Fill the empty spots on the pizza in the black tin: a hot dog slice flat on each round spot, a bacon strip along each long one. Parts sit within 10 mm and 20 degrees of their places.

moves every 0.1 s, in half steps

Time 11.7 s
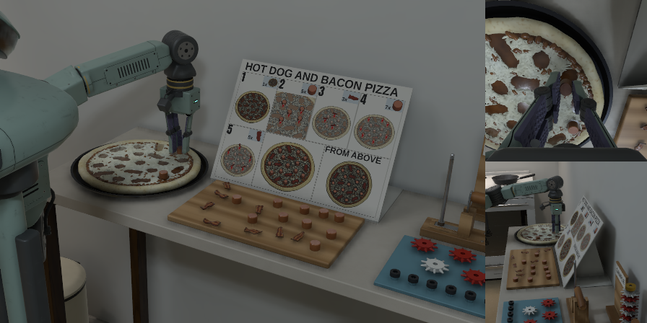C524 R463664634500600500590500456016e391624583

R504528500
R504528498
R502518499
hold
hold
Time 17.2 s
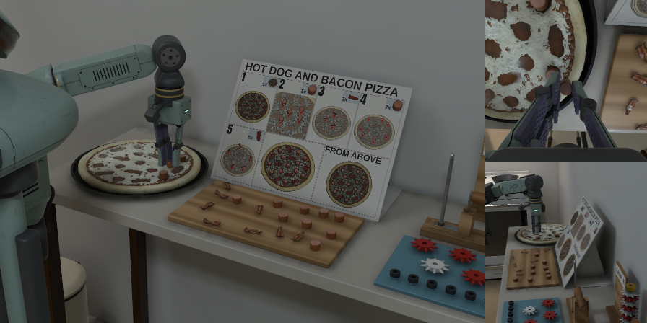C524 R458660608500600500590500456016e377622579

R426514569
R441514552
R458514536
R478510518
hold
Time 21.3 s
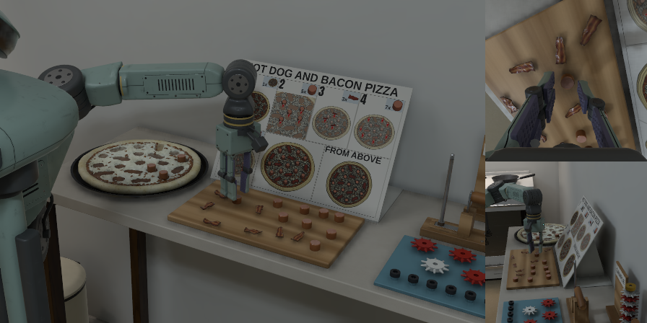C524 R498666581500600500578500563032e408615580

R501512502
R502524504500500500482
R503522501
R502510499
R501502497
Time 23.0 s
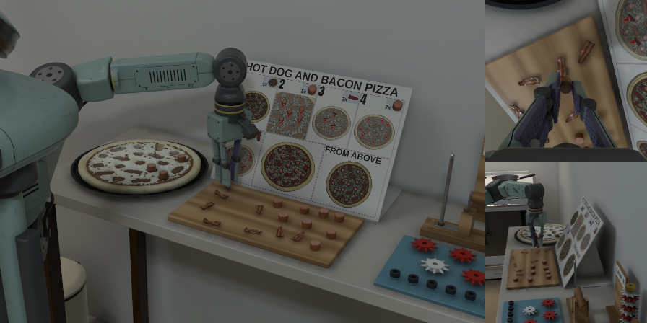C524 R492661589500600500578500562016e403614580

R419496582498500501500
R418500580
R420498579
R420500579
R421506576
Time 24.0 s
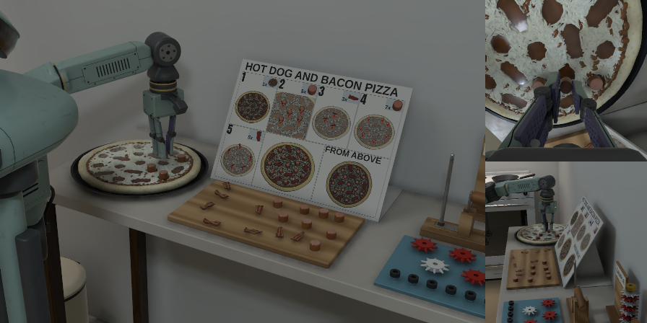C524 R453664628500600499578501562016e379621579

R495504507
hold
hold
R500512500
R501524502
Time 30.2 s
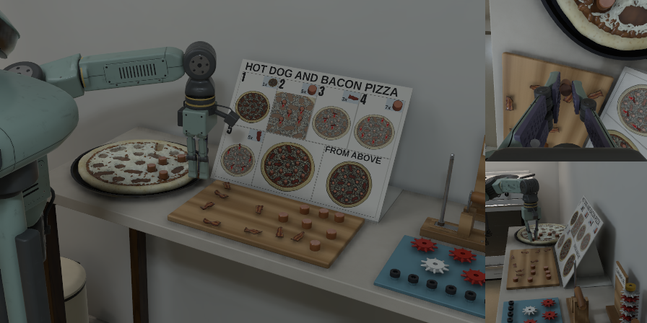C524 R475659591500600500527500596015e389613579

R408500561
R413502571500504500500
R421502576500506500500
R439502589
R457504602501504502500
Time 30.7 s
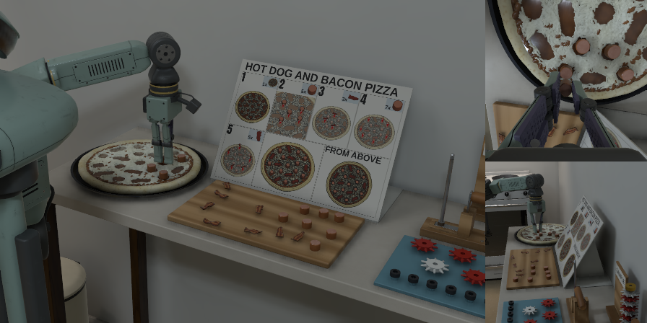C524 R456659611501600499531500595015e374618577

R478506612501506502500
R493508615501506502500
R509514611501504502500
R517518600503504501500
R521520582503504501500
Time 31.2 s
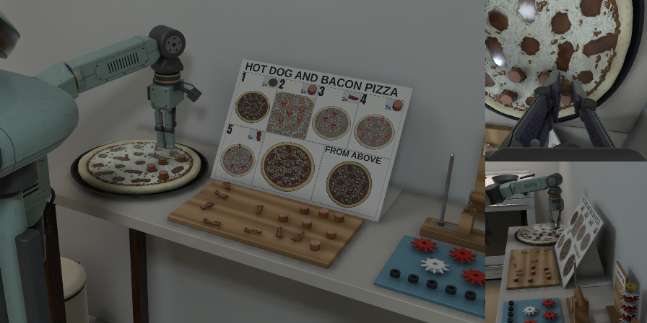C524 R456662639500600498535502594015e388622582

R519516556
R513510529
hold
hold
hold
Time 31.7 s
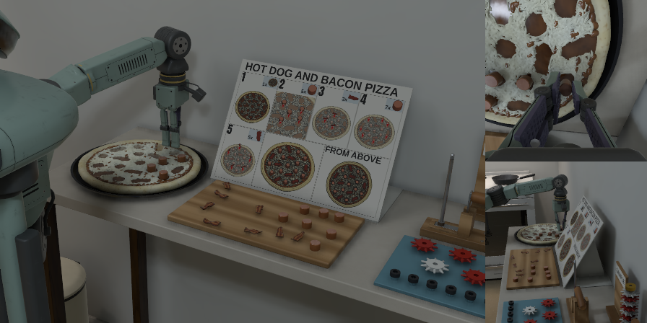C524 R458664645500600499536501593015e395624583

R502500499502500499500
hold
R500506500
R500518500
R501526497
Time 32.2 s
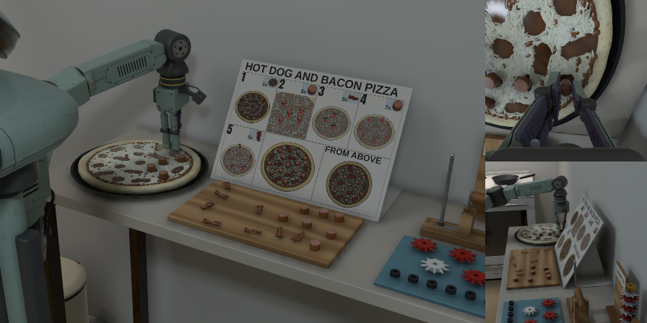C524 R458667645500600500536500593015e394624583

R502522499
R500512500
hold
hold
hold
R500500500500502500511
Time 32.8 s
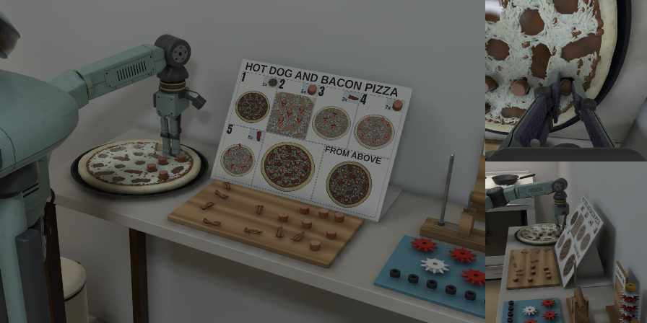C524 R458669644500600500536500593015e393626584

hold
R503502501
hold
R500498500
R497476495
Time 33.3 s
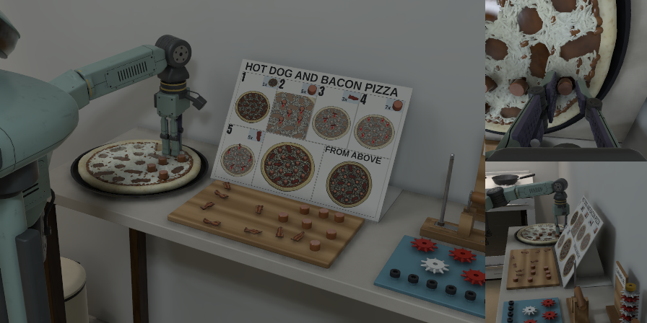C524 R458669645500600500537500593027e394626584

R493456483500500500505
R483454450
R473466415
R474484396
R485494388
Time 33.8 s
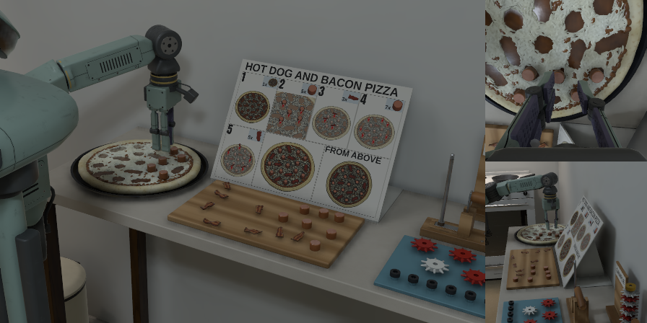C524 R453660629500600501537499593032e380620579

R503502392
R515502392
R530500391
R542496396
R557498404
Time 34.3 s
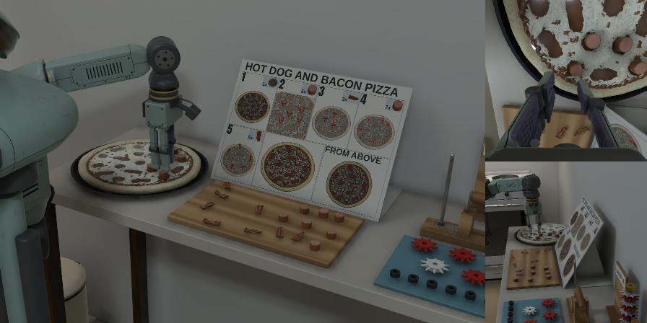C524 R457660604500600501537499593032e373617576

R568500411
R577498420
R586494422
R592498430
R593504441
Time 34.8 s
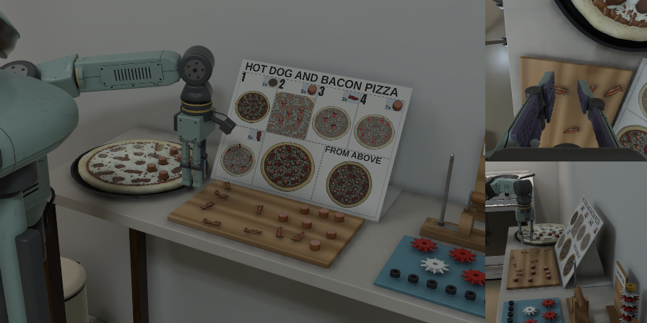C524 R476659582500600500537500593032e390612578

R596506451
R600504453
R603504459
R605506460
R604514460
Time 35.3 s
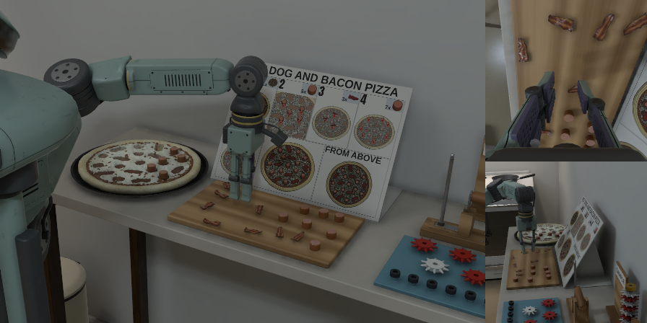C524 R505661568499600500537501593032e416611578

R595522465
R577524475
R555520489
R529512498
hold
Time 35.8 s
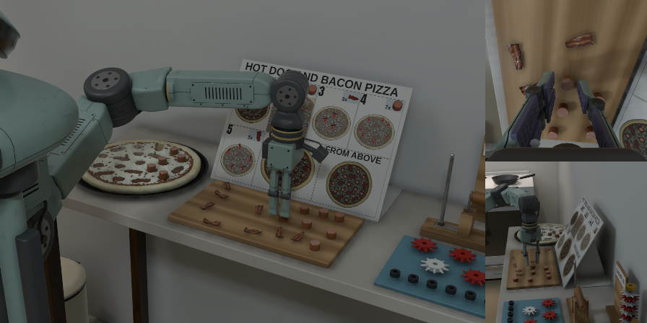C524 R523666562499600500537500593032e434614574

hold
hold
R503514501
R504524503500500500482
R503524501
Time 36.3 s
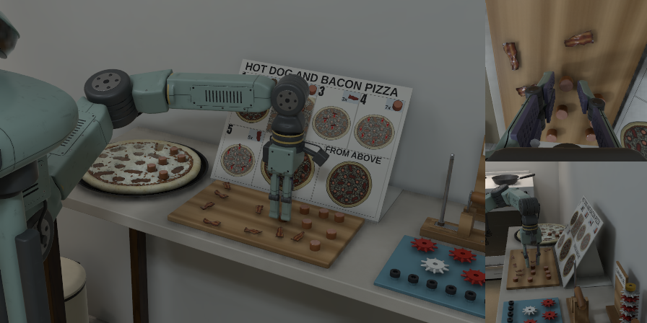C524 R523668563500600500537500593031e434615575

R502512499
R502504499
hold
hold
hold
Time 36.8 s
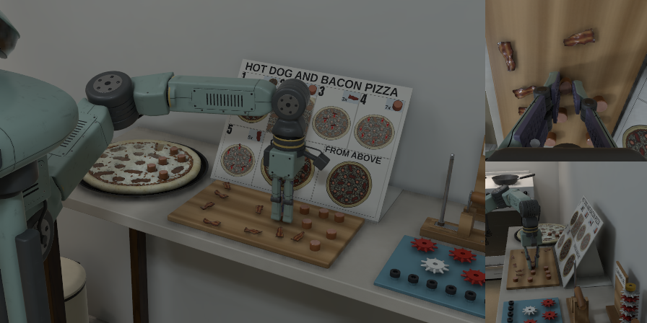C524 R523670563500600500537500593016e434616575

hold
hold
R495476503
R483452507
R450446522
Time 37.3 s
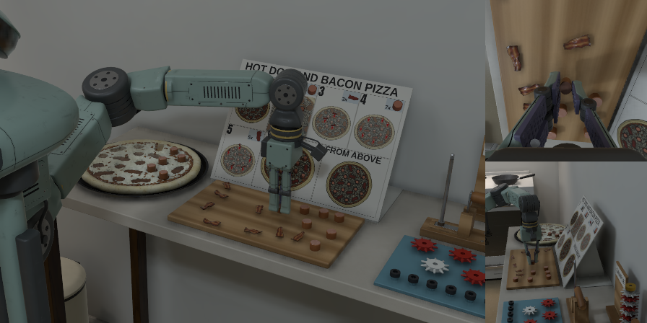C524 R522665563500600500537500593016e433614575

R419462534
R399480545
R393492546
R393498546
R391500547
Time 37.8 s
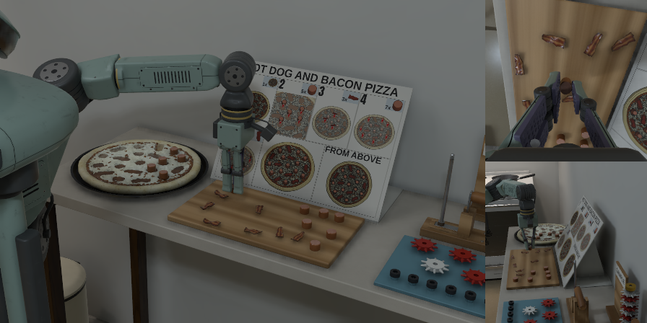C524 R495660575501600500537500593016e408611579

R389500548
R389502550
R390502550
R392502549
R390500550
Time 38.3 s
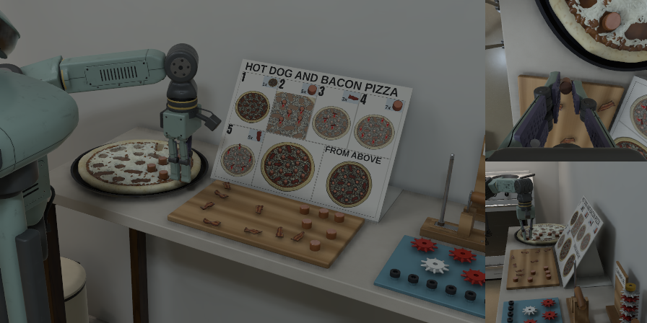C524 R466660588501600500537500593016e380614577

R392500549
R397502546
R400504547
R404510545
R406516541
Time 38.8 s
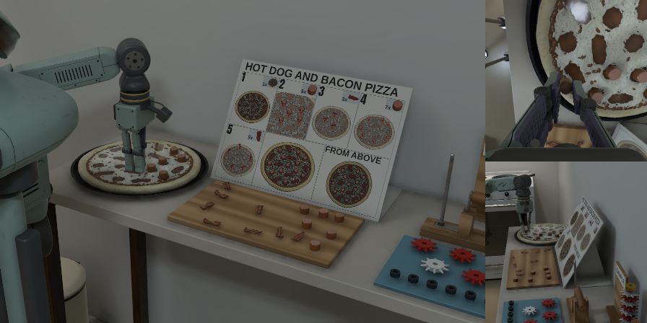C524 R439661600500600500537500593016e358620570

R424518532
R446516522
R474510511
R489504506
hold
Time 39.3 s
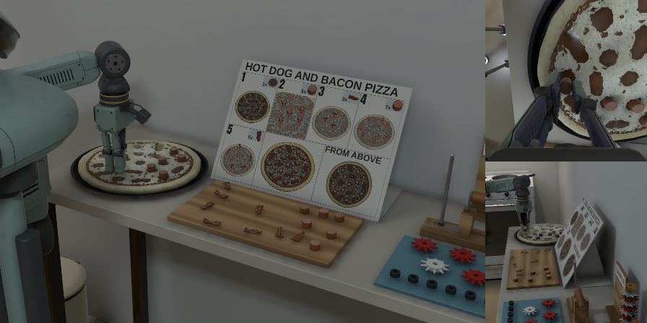C524 R429664605500600500537500593016e350624566

hold
R500516500
R501530502
R499530503
R498516501
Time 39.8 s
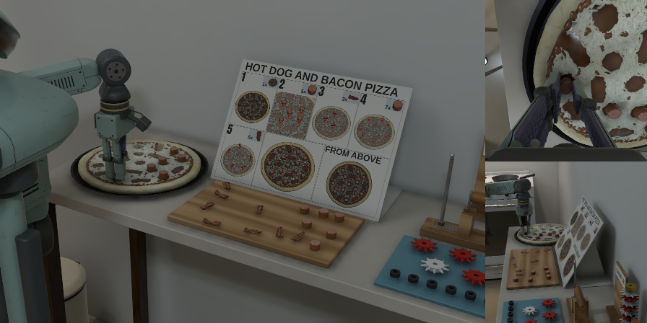C524 R429669605500600500537500593016e350626566

hold
R500504500
R500504500
hold
hold
hold
R500500500
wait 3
R500502500500500500511
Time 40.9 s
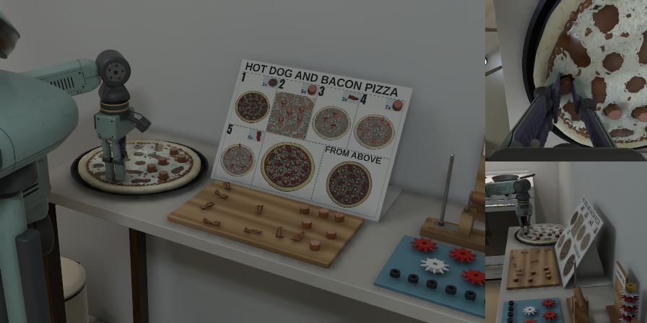C524 R429669605500600500537500593016e350626566

hold
hold
hold
R500492500
R504474500
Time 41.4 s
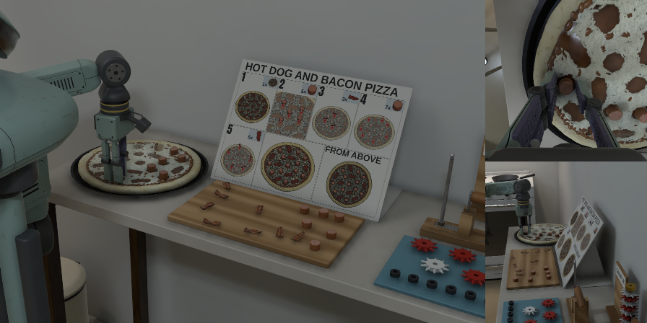C524 R429669605500600500537500593027e350626566

R519458497500500500505
R553460485
R584472475
R602486470
R607496468
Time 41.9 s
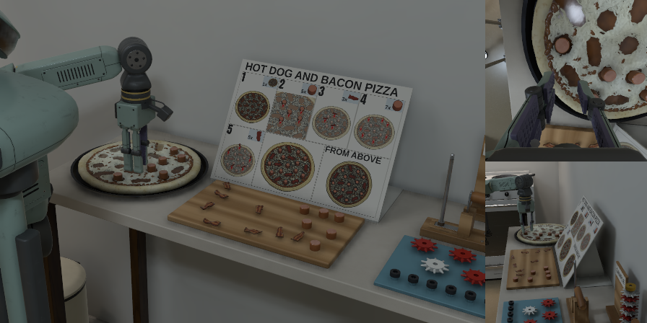C524 R444660601500600500537500593032e361619571

R613502465
R611504466
R608500465
R605496467
R605496467
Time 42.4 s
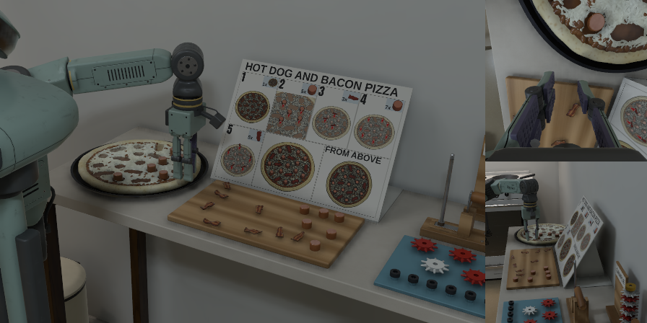C524 R473660591499600500537501593032e386615579

R605498467
R608498465
R608498465
R610498464
R608500465
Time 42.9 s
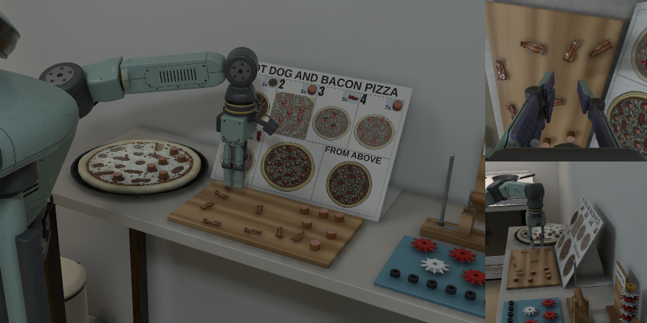C524 R501660582499600499537501593032e412614579

R611508466
R609514467
R608522469
R597524473
R572524477
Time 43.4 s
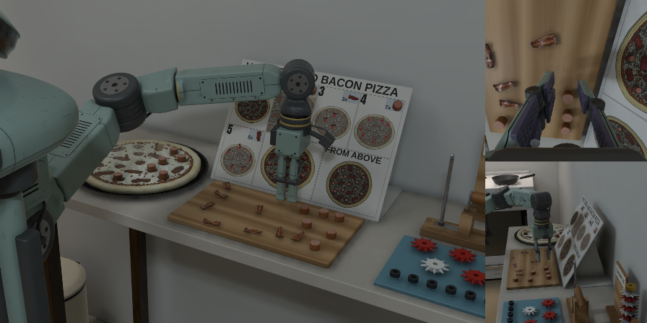C524 R527663574499600499537501593032e440617573

R544518485
R520510496
R506502499
R500500500
hold
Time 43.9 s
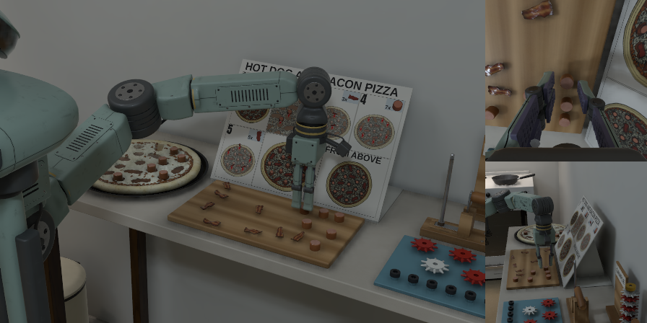C524 R535666571500600500537500593032e446618570

R498504501
R499516503
R499526503500500500482
R500522500
R502510499
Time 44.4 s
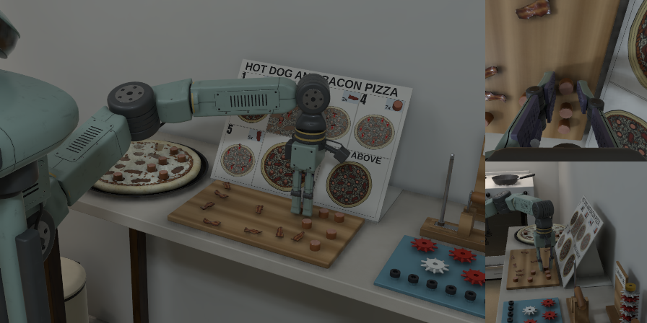C524 R535670572500600500537500593027e445620571

hold
hold
hold
hold
hold
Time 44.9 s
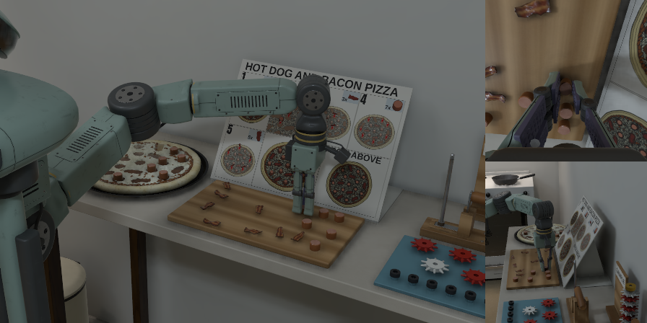C524 R535670572500600500537500593016e445620571

R500500500500500500497
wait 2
R495474503
R486450508
R457446525
R427460541
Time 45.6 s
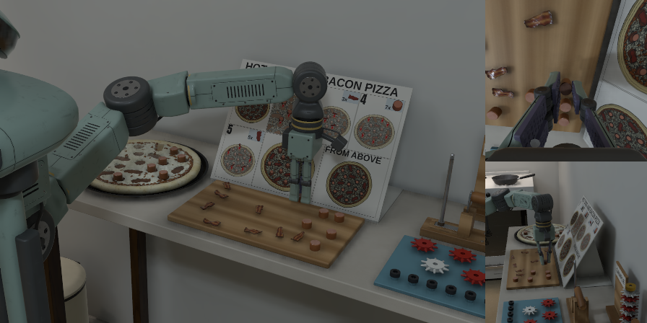C524 R531663574500600500537500593016e442617572

R409478555
R407490554
R403498556
R399498556
R399498554
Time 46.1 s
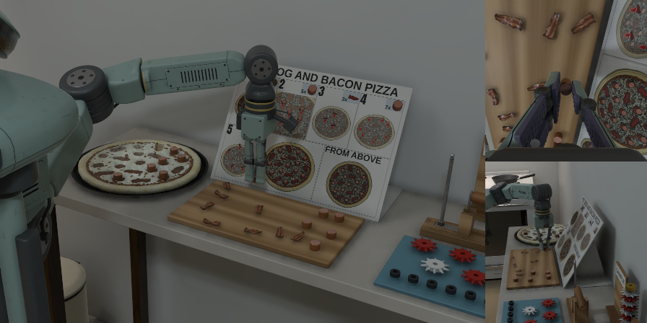C524 R507659588500600500537500593016e418614579

R398500555
R400502556
R406500557
R403498561
R401496562
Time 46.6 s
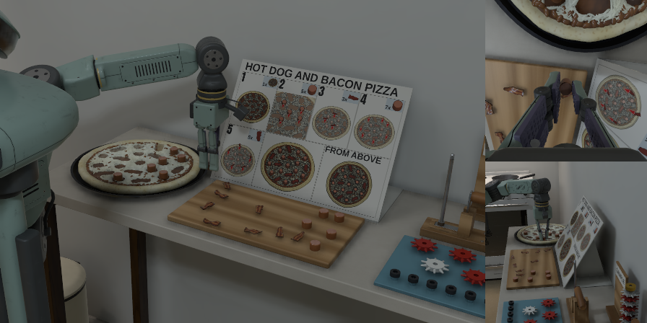C524 R481659603500600500537500593016e395616580

R405498560
R407500559
R404504558
R404506558
R405512555
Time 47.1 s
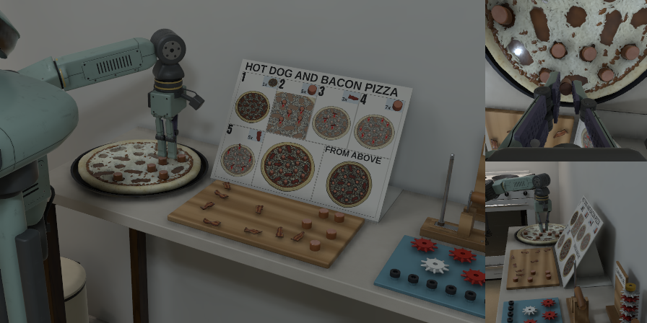C524 R456660619500600500537500593016e377618578

R408518554
R426520544
R448518530
R472510515
R489504506
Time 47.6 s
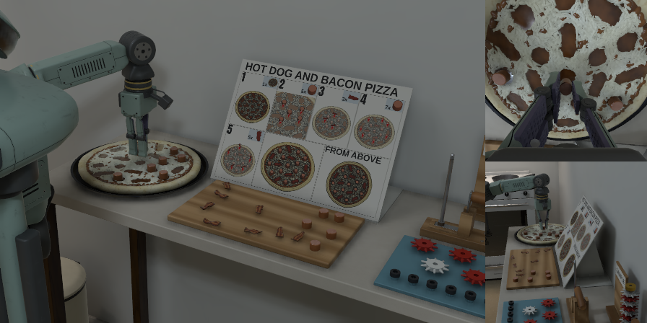C524 R439664628500600500537500593016e368622575

hold
hold
hold
R498514501
R499528503
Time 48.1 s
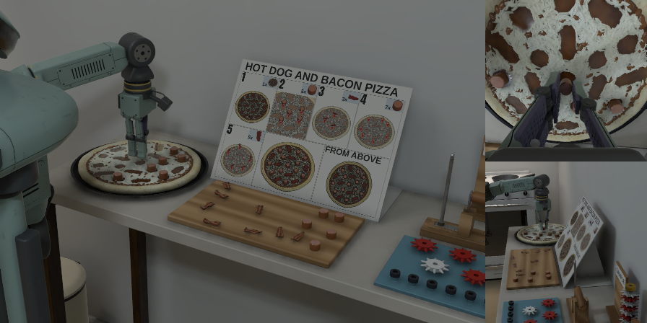C524 R439666629500600500537500593016e368622576

R499530503
R500518500
R500508500
hold
hold
hold
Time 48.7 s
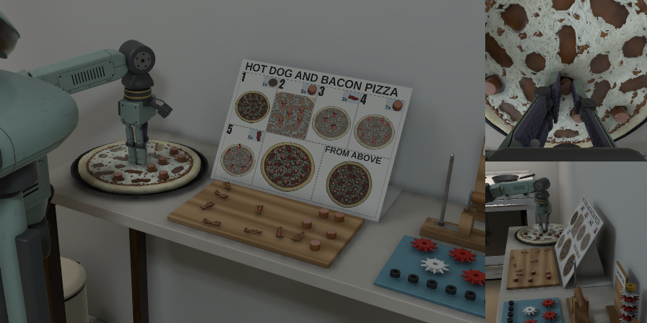C524 R439669629500600500537500593016e367624576

R500500500500500500511
hold
hold
hold
hold
hold
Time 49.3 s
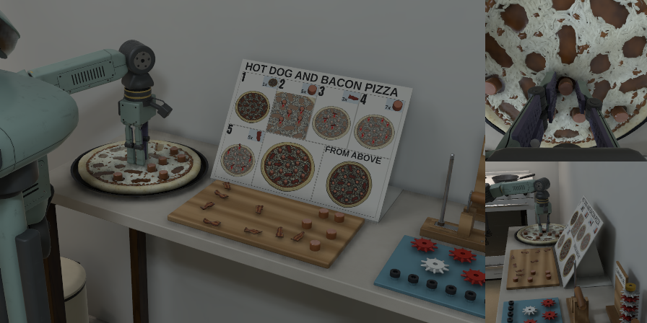C524 R439669629500600500537500593027e367624576

R501488497
R506464494
R527452483500502500505
R562464467500504500500
R583482456500506500500
